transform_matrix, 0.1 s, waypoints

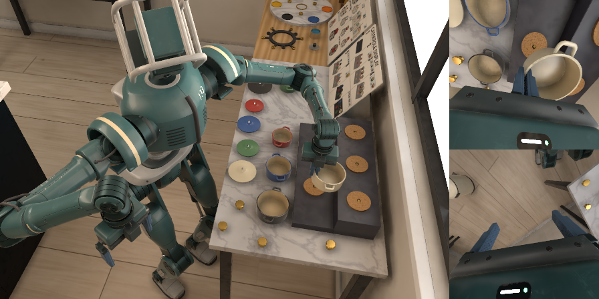R 275 -381 350, 0 0 -100, 0 100 0, 110. L 459 243 161, -1 0 -100, 87 48 -1, 3. Base. Camera 737 -598 1216, -41 52 -75, 78 63 1
right matrix: -1.000 0.000 0.000 0.275 0.000 1.000 0.000 -0.381 0.000 0.000 -1.000 0.350; gripper: 0.110
left matrix: -0.485 0.875 -0.013 0.459 0.875 0.485 -0.002 0.243 0.005 -0.012 -1.000 0.161; gripper: 0.003
base: 0.000 0.000 0.000

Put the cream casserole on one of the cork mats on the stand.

left matrix: -0.482 0.876 0.000 0.470 0.876 0.482 0.001 0.233 0.001 0.001 -1.000 0.163; gripper: 0.000
